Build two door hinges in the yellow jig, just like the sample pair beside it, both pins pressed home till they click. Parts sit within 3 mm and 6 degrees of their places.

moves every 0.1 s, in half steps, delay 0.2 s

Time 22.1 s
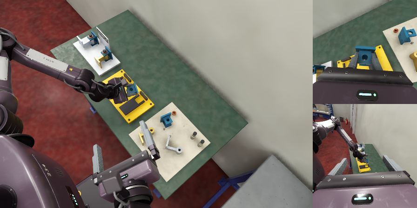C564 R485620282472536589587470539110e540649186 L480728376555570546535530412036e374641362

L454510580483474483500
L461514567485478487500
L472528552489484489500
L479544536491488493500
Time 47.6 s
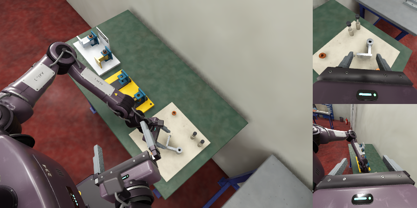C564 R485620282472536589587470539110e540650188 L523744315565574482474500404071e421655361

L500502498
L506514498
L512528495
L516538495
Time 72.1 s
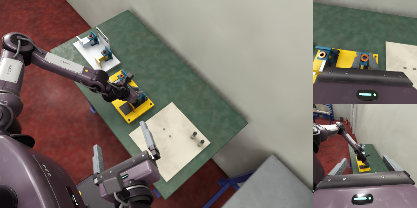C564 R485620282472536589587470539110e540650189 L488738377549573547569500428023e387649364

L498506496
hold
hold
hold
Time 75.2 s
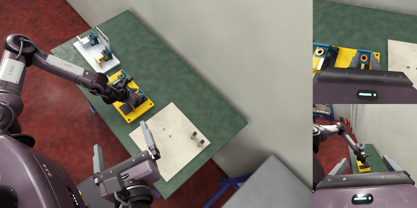C564 R485620282472536589587470539110e540650189 L489740376549574547569500428033e388650364

L575486440502518498500
L583484431500518498500
L585482429500520500500
L583482429502520500500
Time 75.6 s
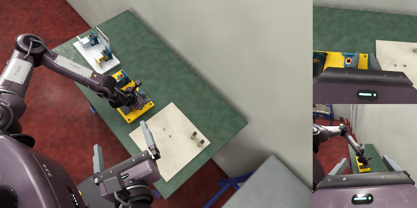C564 R485620282472536589587470539110e540650189 L501737366554573542561500421033e398651365

L583482431502520498500
L583482431500520498500e579502482
L581484433500520498500
L579484433500520498500
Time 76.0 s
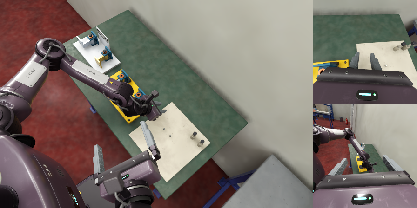C564 R485620282472536589587470539110e540650189 L520733351560572534549500413033e414654363

L567488440500518500500
L558488449502514500500
L556494453502514498500
L555500455500514498500
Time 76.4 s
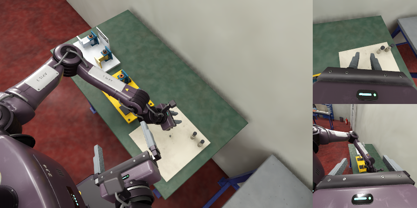C564 R485620282472536589587470539110e540650189 L538731337565572525536500407033e429654358

L553510460500512498500
L551518464500510498500
L536530477500508500500
L519532490
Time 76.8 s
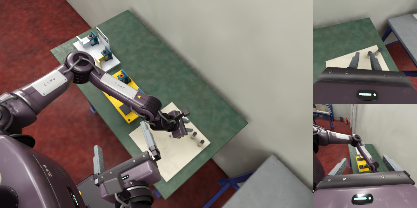C564 R485620282472536589587470539110e540650189 L551731327568571518526500404033e440656352

L506518500
L498504500
hold
hold
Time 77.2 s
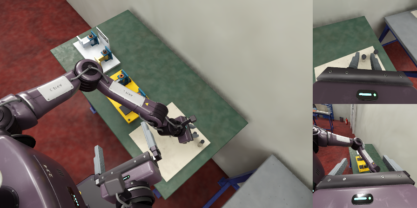C564 R486620282472536589587470539110e540650189 L557737324568572516523500403033e446659347

hold
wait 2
L496498502
hold
hold
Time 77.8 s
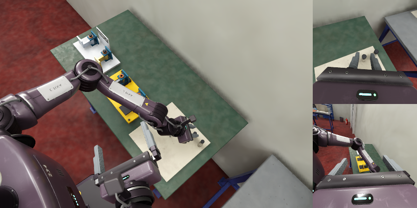C564 R485620282472536589587470539110e540650189 L557737324568571516523500403033e446659347

hold
L504512502
L510528503
L510534501
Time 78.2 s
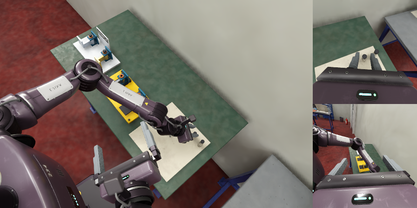C564 R485620282472536589587470539110e540650189 L557737324568571516523500403033e445659347

L508526501
L502514502
hold
L496498500
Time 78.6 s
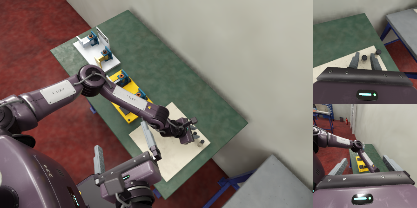C564 R486620282472536589587470539110e540650189 L560744325568572516523500403033e448662343

L496498500500500498467
hold
hold
hold
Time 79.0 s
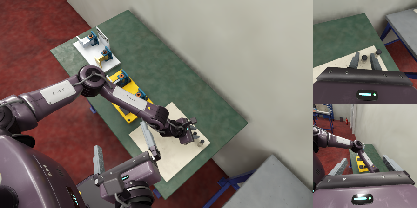C564 R485620282472536589587470539110e540650189 L560745325569571516523500403033e448662343

hold
hold
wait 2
L498476500
L498452500
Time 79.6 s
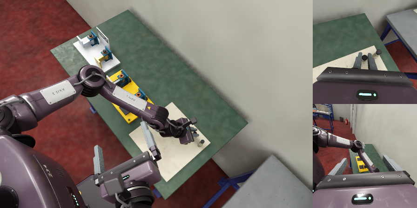C564 R485620282472536589587470539110e540650189 L560745325569571516523500403016e448662343

L498444500
L492452501
L479468516500498500500
L462484531500494500500e476488524
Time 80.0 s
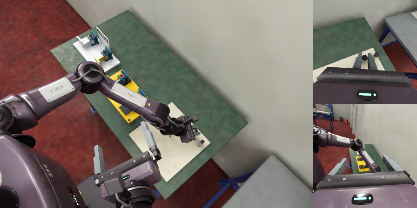C564 R486620282472536589587470539110e540650189 L560737325569571516523500403016e447659346

L442488549500490500500e459484535
L425484562500486500500
L417482569500484500500
L415484569500486500500
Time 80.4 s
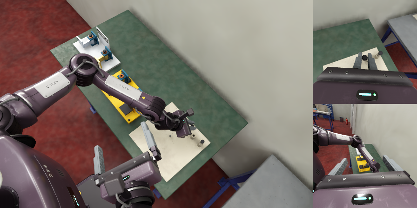C564 R486620281472536589587470539110e540650189 L552732331568571519527500404016e440655352

L417484569500486500500
L417484571500484500500
L417482571500484500500
L417482569500484500500
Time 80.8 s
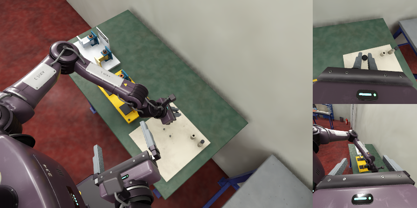C564 R485620282472536589587470539110e540650189 L534729346565571527538500407017e423652361

L415484569500484500500
L415484569500484500500e424478508
L415484569500486500500
L417482569500486500500
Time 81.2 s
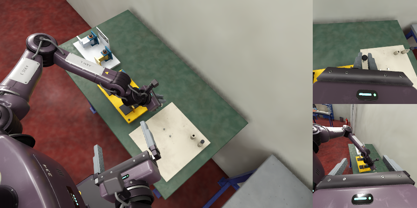C564 R485620282472536589587470539110e540650188 L516725362561571534549500413017e405649365

L417484569500484500500
L417482569502484500500
L417484567502484500500
L421484565500486500500
